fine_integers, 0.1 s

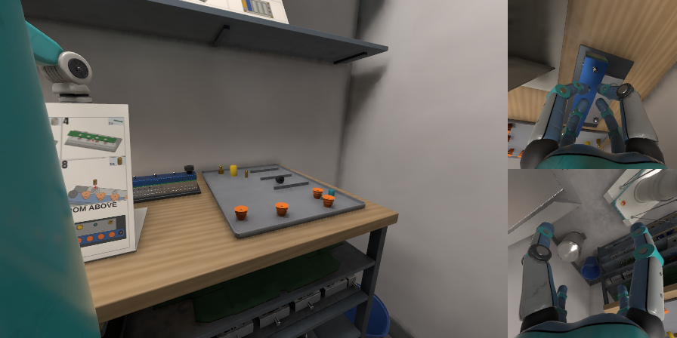R 447 -180 1045, 0 0 -100, 0 100 0, 126, tips 0 -73 123, 72 0 123, 0 72 123, -72 0 123. L 132 728 1012, 6 5 -100, -72 70 -1, 20, tips 0 17 123, 16 0 123, 0 -17 123, -16 0 123. Base. Head 50 15. Camera 136 72 1118, 62 74 -26, 77 -64 0
44695,-18034,104477,-8,-31400,-4,12610,0,-7260,12320,7240,0,12327,0,7241,12326,-7239,0,12327,13250,72849,101179,-11892,28226,376,2006,0,1688,12297,1647,0,12281,0,-1658,12279,-1633,0,12297,0,0,0,8715,2620

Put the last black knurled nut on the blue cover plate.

44721,-18047,104460,-7,-31403,-8,12610,0,-7253,12323,7235,0,12329,0,7235,12329,-7235,0,12329,17211,71327,101322,-13328,27241,980,2476,0,1923,12296,1893,0,12278,0,-1904,12276,-1962,0,12295,-6,0,0,8713,2619
